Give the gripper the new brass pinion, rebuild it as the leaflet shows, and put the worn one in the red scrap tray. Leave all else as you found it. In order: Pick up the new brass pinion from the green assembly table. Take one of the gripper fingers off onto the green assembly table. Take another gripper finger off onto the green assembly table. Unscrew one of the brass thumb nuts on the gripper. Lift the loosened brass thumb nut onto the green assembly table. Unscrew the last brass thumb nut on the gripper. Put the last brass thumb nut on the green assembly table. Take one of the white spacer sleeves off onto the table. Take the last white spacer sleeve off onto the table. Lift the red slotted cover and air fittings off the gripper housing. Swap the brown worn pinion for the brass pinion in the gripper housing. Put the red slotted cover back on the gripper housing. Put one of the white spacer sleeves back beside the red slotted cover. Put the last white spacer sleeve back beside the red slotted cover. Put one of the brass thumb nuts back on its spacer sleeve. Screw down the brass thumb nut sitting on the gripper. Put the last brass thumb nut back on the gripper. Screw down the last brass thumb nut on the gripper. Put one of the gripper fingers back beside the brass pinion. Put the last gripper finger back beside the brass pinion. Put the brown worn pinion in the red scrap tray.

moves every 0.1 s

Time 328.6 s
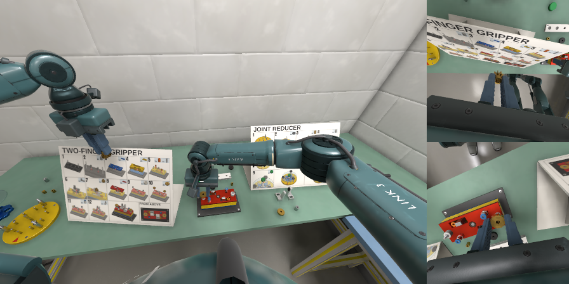C538 R493626330500600500400500491026e562554306 L423569327500600500600500490012e376528271 E505538

R501500500500439500500
R501500500500439500500
R500500500500439500500
R500500500500438500500
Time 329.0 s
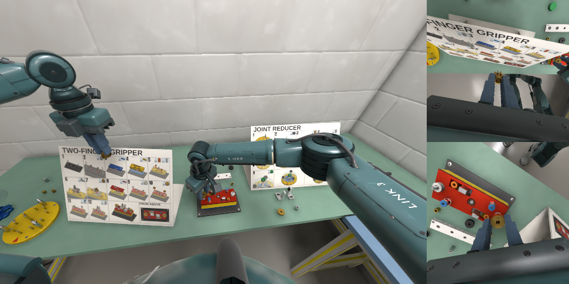C538 R493626330500600500443500418026e562552306 L423569327500600500600500490012e376528271 E505538

R500500500500438500500
R501500500500438500500
R501500500500439500500
R501500500500439500500
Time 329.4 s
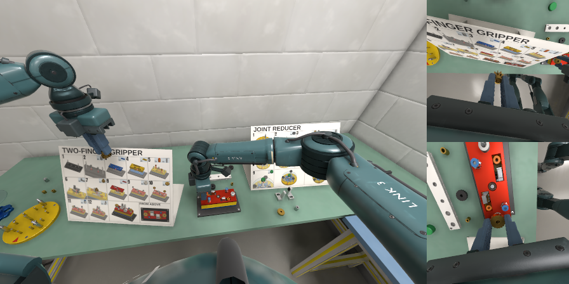C538 R493626330500600500528500404026e561552306 L423569327500600500600500490012e376528271 E505538

R500501500500439501500
R500501500500439501500
R501500500500438500500
R501500500501439500500
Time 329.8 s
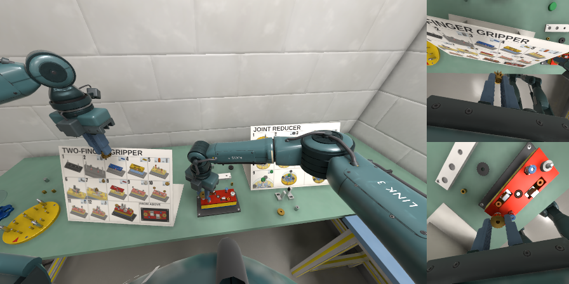C538 R493626330500600500592500461026e561551306 L423569327500600500600500490012e376528271 E505538

R501500500501438500500
R501500500500439500500
R501501500500439500500
R501501500500443500500
